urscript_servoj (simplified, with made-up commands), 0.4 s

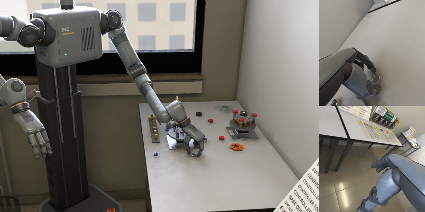R joints -10 116 -38 124 6 -15 102, 443 -405 226, 0 0 -100, 100 0 0, 96, tips 17 -13 122, 29 106 123, 6 107 125, -18 107 121. L joints 22 17 -28 60 -7 -49 58, 645 248 18, 0 1 -100, -93 -36 -1, 18, tips 17 -22 123, 26 -69 125, 6 -43 74, -13 -40 66. Torso joints 808. Base. Camera 1541 -895 883, -64 65 -40, 71 71 1
right: servoj([-0.1718, 2.0299, -0.6656, 2.1673, 0.1129, -0.2550, 1.7812])
right: rq_move(0)
right: set_thumb([0.017, -0.013, 0.122])
right: set_index([0.029, 0.106, 0.123])
right: set_middle([0.006, 0.107, 0.125])
right: set_ring([-0.018, 0.107, 0.121])
left: servoj([0.3834, 0.2890, -0.4880, 1.0547, -0.1203, -0.8609, 1.0151])
left: rq_move(207)
left: set_thumb([0.017, -0.022, 0.123])
left: set_index([0.026, -0.069, 0.125])
left: set_middle([0.006, -0.043, 0.074])
left: set_ring([-0.013, -0.040, 0.066])
set_torso([0.808])
set_base([0.000, 0.000, 0.0000])

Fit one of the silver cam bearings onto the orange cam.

right: servoj([-0.1749, 2.0287, -0.6608, 2.1675, 0.1198, -0.2566, 1.7743])
right: set_index([0.029, 0.106, 0.124])
left: servoj([0.3860, 0.2851, -0.4895, 1.0398, -0.1242, -0.8510, 1.0202])
left: rq_move(211)
left: set_thumb([0.017, -0.023, 0.123])
left: set_index([0.026, -0.069, 0.124])
left: set_middle([0.006, -0.044, 0.073])
left: set_ring([-0.013, -0.040, 0.064])
set_base([0.000, 0.000, 0.0001])
